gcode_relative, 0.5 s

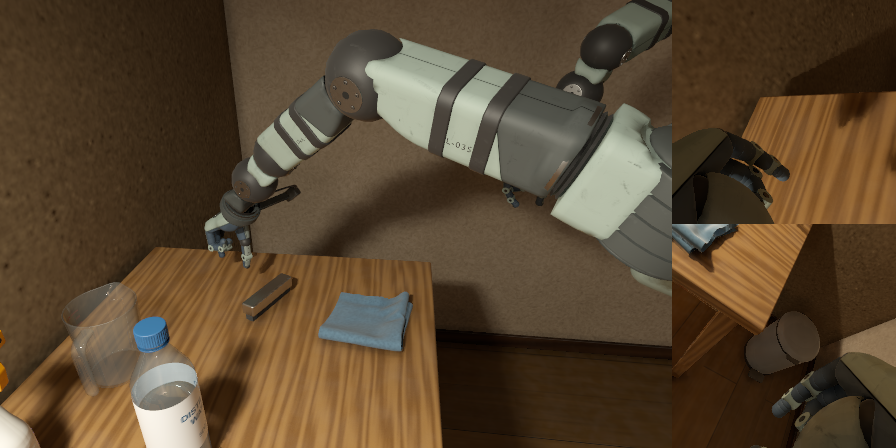R 380 -98 147, -23 -12 -97, 87 41 -26, 16, tips 12 19 104, 12 59 105, 5 37 63, -8 34 55. L 668 358 65, -1 -1 -100, -96 -29 1, 35, tips 13 -7 104, 13 -72 105, 5 -36 63, -8 -33 56. Camera -45 641 504, 72 -52 -45, -60 -80 -2

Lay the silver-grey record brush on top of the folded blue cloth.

T1 G91 G1 X-0.4 Y-0.3 Z0.1 A0.0 B0.0 C0.0 S15.7
T2 G91 G1 X-68.8 Y-16.3 Z-2.2 A0.4 B-0.2 C3.9 S34.8
